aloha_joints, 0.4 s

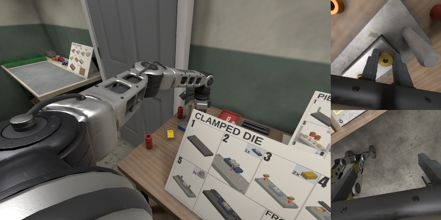R joints 101 -7 63 102 72 115 78, 305 -461 369, 0 0 -100, 0 -100 0, 110. L joints 84 41 -104 44 100 -74 138, 565 408 72, 0 0 -100, 71 71 0, 24. Torso joints 483. Base. Head 52 36. Camera 94 69 522, 50 64 -58, 79 -62 0
[1.461, 0.710, -1.807, 0.771, 1.737, -1.298, 2.406, 0.22, 1.758, -0.121, 1.093, 1.786, 1.256, 2.006, 1.360, 1.00, 0.483, 0.000, 0.000, 0.000, 0.904, 0.621]

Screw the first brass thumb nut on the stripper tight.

[1.446, 0.708, -1.771, 0.765, 1.710, -1.309, 1.526, 0.00, 1.757, -0.120, 1.094, 1.787, 1.257, 2.005, 1.360, 1.00, 0.483, 0.000, 0.000, 0.000, 0.903, 0.621]
